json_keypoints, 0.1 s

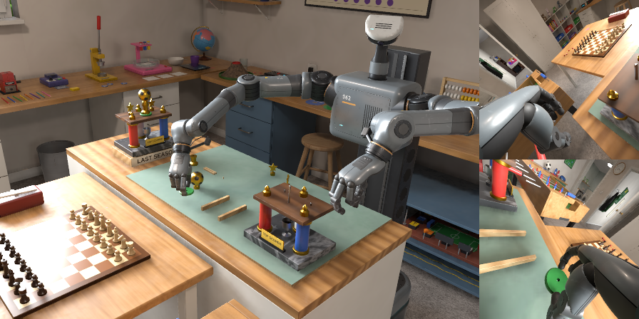R 703 -310 53, -5 6 -100, 80 60 0, 27, tips 17 17 108, 27 77 109, 6 44 66, -13 41 58. L 656 312 253, 0 1 -100, -97 26 0, 34, tips 17 -21 123, 26 -72 125, 6 -72 124, -13 -40 67. Base. Camera 1521 832 799, -63 -66 -40, -73 68 2
{"right": {"points": [709.5, -317.4, 172.9, 684.2, -323.9, 53.4, 722.1, -295.7, 53.2], "thumb": [16.9, 17.0, 107.7], "index": [26.8, 77.4, 109.0], "middle": [5.6, 44.0, 65.9], "ring": [-13.4, 41.5, 58.0]}, "left": {"points": [655.6, 311.4, 372.5, 629.7, 319.1, 252.5, 682.1, 304.9, 252.5], "thumb": [17.4, -21.2, 123.5], "index": [25.8, -71.9, 124.8], "middle": [5.6, -72.3, 124.4], "ring": [-13.1, -40.1, 66.6]}, "base": [0.0, 0.0, 0.000]}

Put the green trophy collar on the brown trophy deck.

{"right": {"points": [701.2, -273.8, 197.6, 681.7, -275.7, 78.1, 707.7, -256.4, 77.9], "thumb": [17.9, 23.2, 105.9], "index": [26.7, 69.7, 106.8], "middle": [5.6, 44.0, 63.3], "ring": [-13.3, 42.0, 57.0]}, "left": {"points": [655.2, 311.7, 371.7, 629.3, 319.4, 251.7, 681.6, 305.3, 251.7], "thumb": [17.4, -20.6, 123.5], "index": [25.9, -71.8, 124.8], "middle": [5.6, -72.2, 124.4], "ring": [-13.3, -40.1, 66.1]}}
